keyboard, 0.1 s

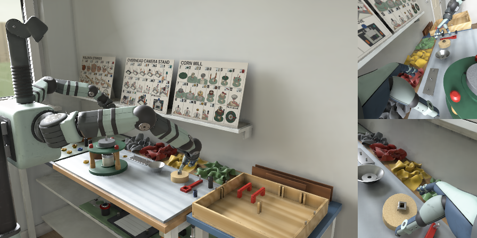R 18 579 1326, -40 89 20, 45 0 89, 81, tips 13 -10 103, 20 90 104, 6 90 105, -8 34 55. L -332 467 1615, 3 91 -42, -100 0 -7, 81, tips 12 10 103, 20 -89 104, 5 -89 106, -8 -34 55. Base. Camera 657, 0 25 97, 100 1 0

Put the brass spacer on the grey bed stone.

R> x1 L> d4 f10 w6 x1
